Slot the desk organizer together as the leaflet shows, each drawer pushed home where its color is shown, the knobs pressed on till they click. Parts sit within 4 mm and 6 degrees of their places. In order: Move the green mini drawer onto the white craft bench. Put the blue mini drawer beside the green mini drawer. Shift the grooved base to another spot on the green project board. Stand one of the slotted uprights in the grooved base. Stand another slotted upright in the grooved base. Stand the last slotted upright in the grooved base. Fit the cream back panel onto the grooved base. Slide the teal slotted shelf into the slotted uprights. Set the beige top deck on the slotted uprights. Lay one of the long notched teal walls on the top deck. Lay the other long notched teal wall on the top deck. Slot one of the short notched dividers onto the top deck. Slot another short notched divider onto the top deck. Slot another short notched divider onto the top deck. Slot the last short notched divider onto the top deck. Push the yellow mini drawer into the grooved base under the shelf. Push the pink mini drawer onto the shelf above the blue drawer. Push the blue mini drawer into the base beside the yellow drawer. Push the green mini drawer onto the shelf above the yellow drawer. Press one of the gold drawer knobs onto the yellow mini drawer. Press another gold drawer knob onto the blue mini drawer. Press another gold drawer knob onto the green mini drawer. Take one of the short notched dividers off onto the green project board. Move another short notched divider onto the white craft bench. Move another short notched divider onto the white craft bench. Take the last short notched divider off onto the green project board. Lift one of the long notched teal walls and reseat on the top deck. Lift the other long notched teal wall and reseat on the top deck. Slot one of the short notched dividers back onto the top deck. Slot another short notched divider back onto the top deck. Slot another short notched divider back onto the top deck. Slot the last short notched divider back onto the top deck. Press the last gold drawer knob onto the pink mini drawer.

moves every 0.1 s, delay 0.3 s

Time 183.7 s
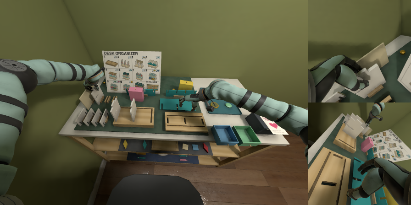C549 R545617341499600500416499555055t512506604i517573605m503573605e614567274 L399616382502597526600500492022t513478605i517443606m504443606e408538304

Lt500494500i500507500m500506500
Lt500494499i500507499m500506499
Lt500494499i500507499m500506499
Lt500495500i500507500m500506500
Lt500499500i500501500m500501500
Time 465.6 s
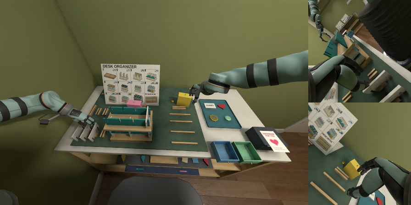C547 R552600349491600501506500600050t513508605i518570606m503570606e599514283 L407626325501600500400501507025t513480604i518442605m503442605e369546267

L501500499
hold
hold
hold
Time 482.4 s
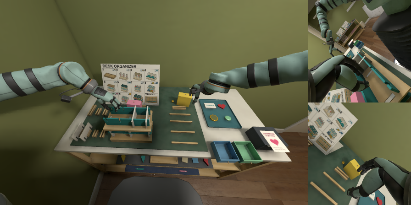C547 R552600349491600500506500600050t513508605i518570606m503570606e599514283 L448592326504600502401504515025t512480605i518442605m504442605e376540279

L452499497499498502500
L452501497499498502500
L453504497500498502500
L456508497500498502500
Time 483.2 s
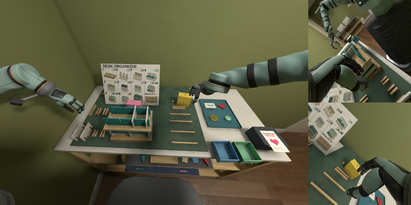C547 R552600349491600501506500600050t513508605i518570606m503570606e599514283 L406595326501600501400501508025t512480605i518442605m504442605e368535260

L491543499
L496544500
L499541500
L501534499
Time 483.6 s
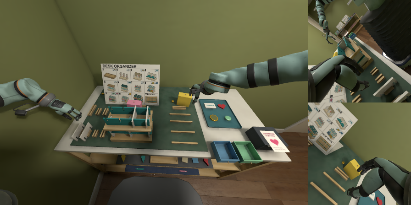C547 R552600349491600500506500600050t513508605i518570606m503570606e599514283 L397611326501600500400501507025t512480605i518442605m504442605e367540262

L501524499
L501514498
L501506498
hold
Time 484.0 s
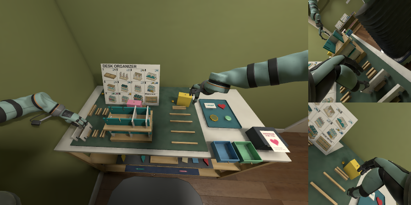C547 R552600349491600500506500600050t513508605i518570606m503570606e599514283 L396629326500600500400500507025t512480605i518442605m504442605e368549266

hold
hold
hold
hold
L502497500
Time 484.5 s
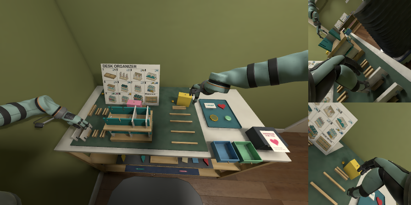C547 R552600349491600500506500600050t513508605i518570606m503570606e599514283 L396632326500600501400500507025t512480605i518442605m504442605e369552267

hold
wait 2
L501502498
L501506498
L501508499
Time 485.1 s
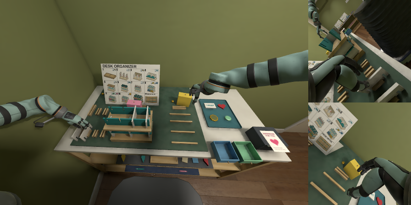C547 R552600349491600500506500600050t513508605i518570606m503570606e599514283 L396631326500600501400500507025t512480605i518442605m504442605e369552267

L501510499
L501511498
L502511498
L501509498
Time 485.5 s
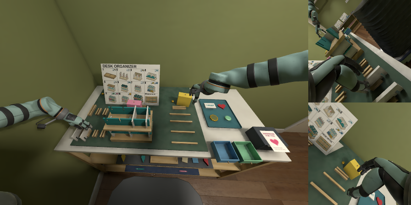C547 R552600349491600500506500600050t513508605i518570606m503570606e599514283 L396634326500600501400500507025t512480605i518442605m504442605e369553268

L500506499
L501502499
hold
hold
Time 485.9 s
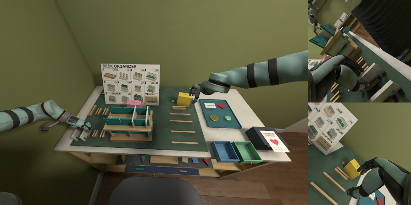C547 R552600349491600500506500600050t513508605i518570606m503570606e599514283 L396640325500600501400500507025t512480605i518442605m504442605e370556269

Lt500496500i499502500m500503500
Lt500494500i499505500m500505500
Lt500494500m500505500
Lt500494500i500505500m500505500
Lt500495500i500505500m500505500
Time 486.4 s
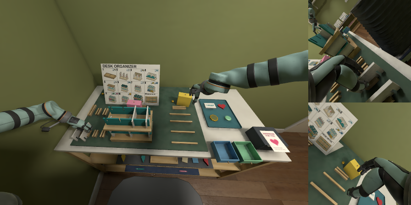C547 R552600349491600500506500600050t513508605i518570606m503570606e599514283 L396641325500600501400500507022t513478605i518443605m504443605e370557269

Lt500495500i500505500m500505500
Lt500495500i500505500m500505500
Lt500494500i500505500m500505500
Lt500499500i500505500m500505500
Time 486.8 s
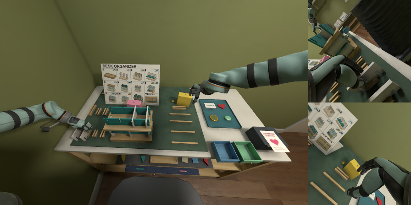C547 R552600349491600500506500600050t513508605i518570606m503570606e599514283 L396641325500600501400500507009t513472605i517449605m504450605e370557269

Lt500498499i500505500m500501500
L501499499t501491497i500504498m500502498
Lt501485495i500506497m500503498
Lt502482493i499508495m500505497
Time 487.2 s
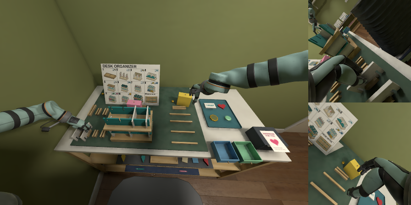C547 R552600349491600500506500600050t513508605i518570606m503570606e599514283 L396640325500600501400500507003t513470606i517454606m503454606e370557269

hold
Lt502484494
hold
hold
L502496499
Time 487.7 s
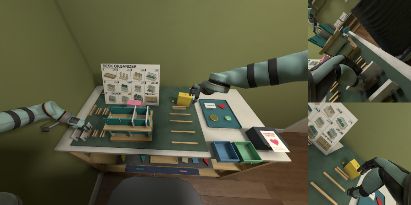C547 R552600349491600500506500600050t513508605i518570606m503570606e599514283 L396641325500600501400500507001t513468605i517454605m503454605e370557269

L502493499
L501489500
L502485500
L504480499
L507475499
L511470499
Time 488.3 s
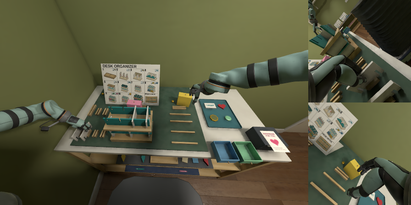C547 R552600349491600500506500600050t513508605i518570606m503570606e599514283 L396639325500600501400500507001t513468605i517454605m503454605e370556268

L515466500
L517464500e500481498
L519462499
L521461498
